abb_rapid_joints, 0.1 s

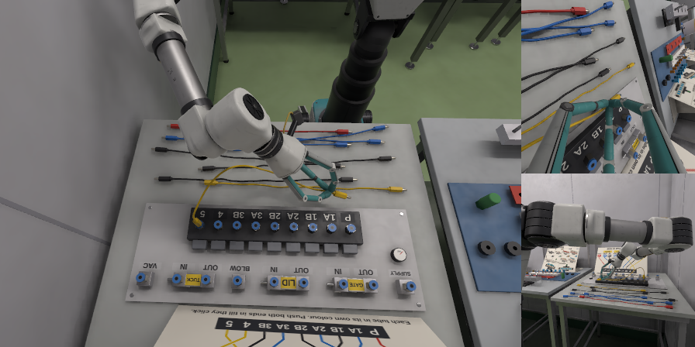R joints 79 76 -90 98 -57 56 155, 524 -229 61, 14 64 -76, 82 36 45, 0, tips 0 -4 199, 3 3 200, -4 5 200. Torso joints 303. Base. Camera 762 -381 654, -43 0 -90, 3 100 -1
MoveAbsJ [78.8,75.7,-90.2,98.3,-56.9,56.0,154.9], vmax, fine, tool0;
g_MoveTo 0.0;
Set_thumb [0.0,-4.4,199.5];
Set_index [3.4,3.5,199.7];
Set_middle [-4.5,4.8,200.3];
Set_torso [302.7];
Set_base [0.0,0.0,0.0];

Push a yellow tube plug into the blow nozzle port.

MoveAbsJ [81.7,76.0,-89.0,99.2,-62.0,59.9,150.8], vmax, fine, tool0;
g_MoveTo 3.3;
Set_thumb [0.0,5.2,196.1];
Set_index [-8.5,-4.4,194.5];
Set_middle [7.9,-4.1,194.9];
